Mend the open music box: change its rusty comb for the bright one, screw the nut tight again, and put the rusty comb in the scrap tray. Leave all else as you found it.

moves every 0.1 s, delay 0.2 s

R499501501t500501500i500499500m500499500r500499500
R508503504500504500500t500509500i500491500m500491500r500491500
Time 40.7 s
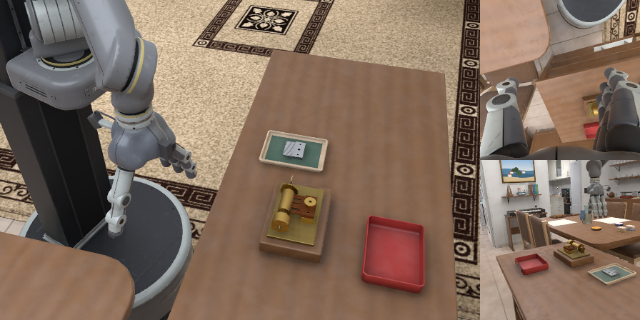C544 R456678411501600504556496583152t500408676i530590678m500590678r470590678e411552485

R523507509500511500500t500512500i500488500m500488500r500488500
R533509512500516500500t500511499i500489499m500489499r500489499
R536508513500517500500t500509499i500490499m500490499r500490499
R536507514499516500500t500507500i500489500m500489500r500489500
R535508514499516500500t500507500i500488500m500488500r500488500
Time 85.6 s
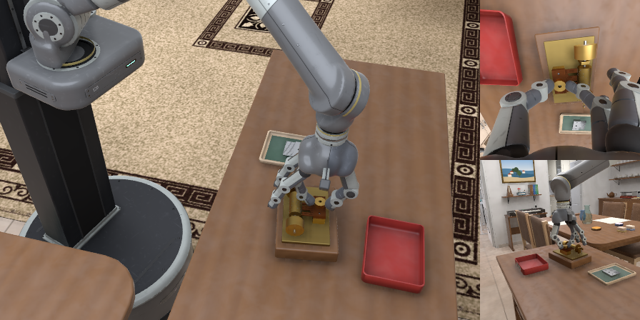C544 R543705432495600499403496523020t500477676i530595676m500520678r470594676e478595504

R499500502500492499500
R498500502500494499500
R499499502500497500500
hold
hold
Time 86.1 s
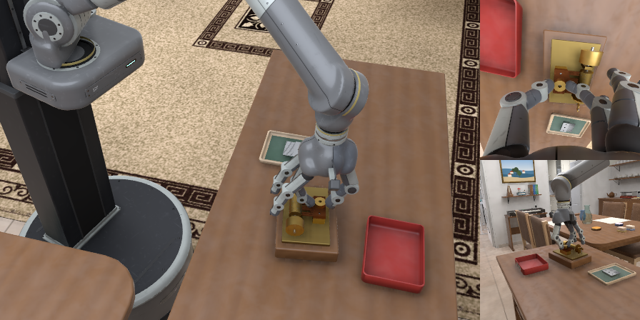C544 R543705432496600499400496508020t500477676i530595676m500520678r470594676e478594503

Rt500507498m500490497
R499498502t500502499m500497499
Rt500499500m500501500
Rt500498500m500502500
Rt500497500m500503500
Rt500497500
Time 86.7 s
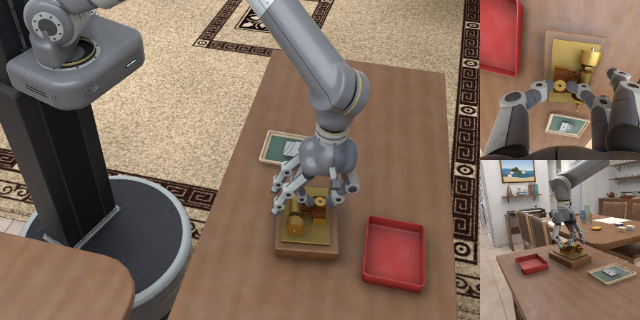C544 R543704433496600499400496507023t500476676i530595676m500522678r470594676e478594503

Ri500502499r500502499
Ri500516492r500516492
Rt500505500i500530480m500495500r500530481
Rt500506500
Rm500495500
Rt500503499i500506495m500496499
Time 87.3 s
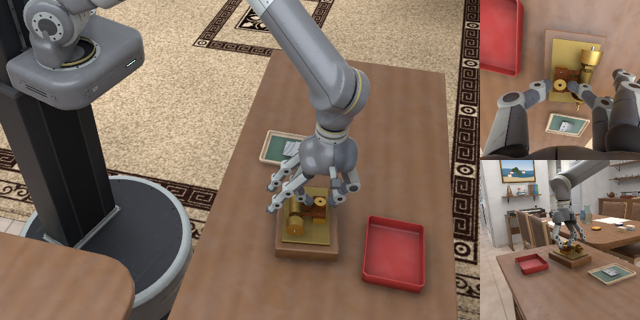C544 R543704433496600499400496507024t500475676i530614666m500523678r470614665e478594503

Rt500506497i500497503m500489496r500497503
Rt500510496i500493505m500483493r500493506
Rt500511496i500493506m500482493
Rt500512496i500492506m500482493r500492506
Ri500492506r500492506
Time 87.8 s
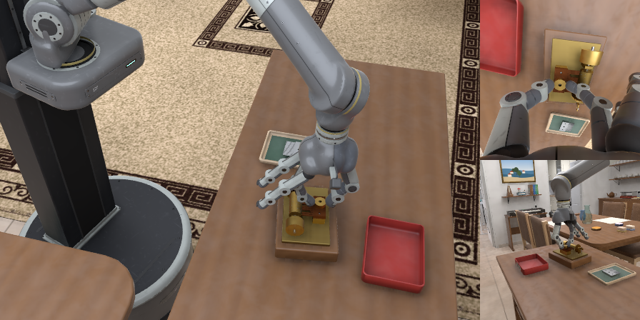C544 R543704433496600499400496507020t500477676i530619661m500520678r470620661e478594503

Ri500492505r500492505
Ri500492505r500492505
Ri500492505r500492505
Ri500492505r500492505
Ri500492505r500492505
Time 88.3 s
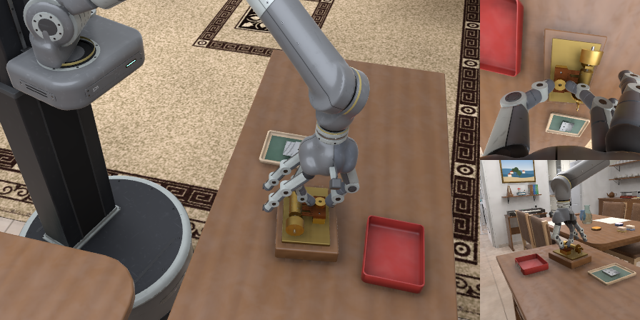C544 R543704433496600499400496507019t500478676i530608669m500520678r470608669e478594503

Ri500491504r500492504
Ri500492504
hold
Ri500506497r500508496
Rr500508496
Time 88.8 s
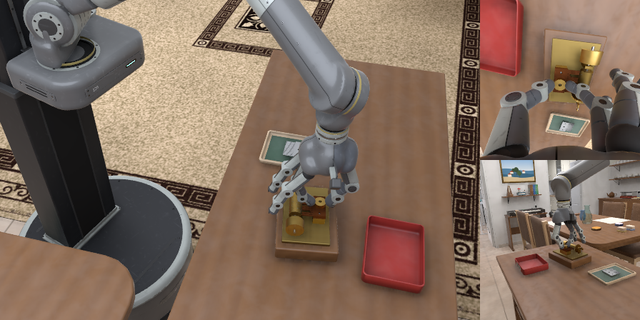C544 R543704433496600499400496507019t500478676i530597675m500520678r470598675e478594503

Ri500508496
Ri500507496r500507496
Ri500507496r500507495
Ri500507496r500507495
Ri500507495r500507495
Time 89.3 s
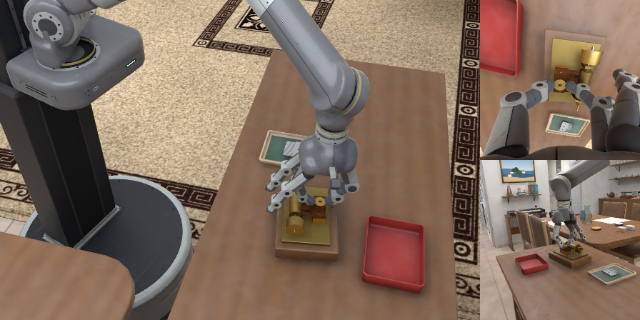C544 R543704433496600499400496507019t500478676i530605671m500520678r470607670e478594503

Ri500507495r500507495
hold
hold
R499500501500497500500
R499500501500495500500
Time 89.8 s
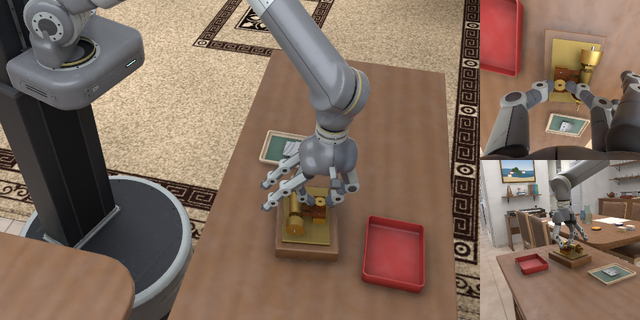C544 R543704433496600499400496507019t500478676i530614665m500520678r470616664e478594503

R499500500500494500500
R499500501500491500500
R499500501500488500500
R499500501500487500500
R499500501500486500500
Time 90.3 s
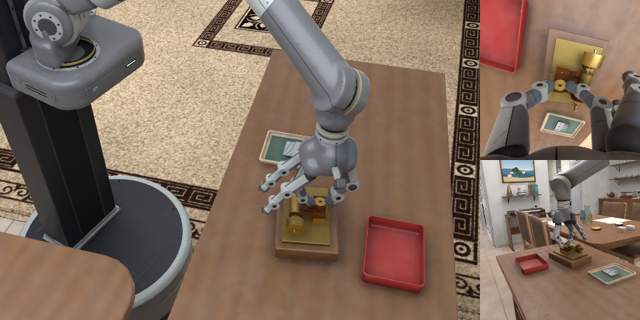C544 R543704433496600498400496494019t500478676i530615664m500520678r470617663e477593501

R499501500500486499500
R498501500500486499500
R498500501500486500500
R499501501500486500500
R499501501500487500500
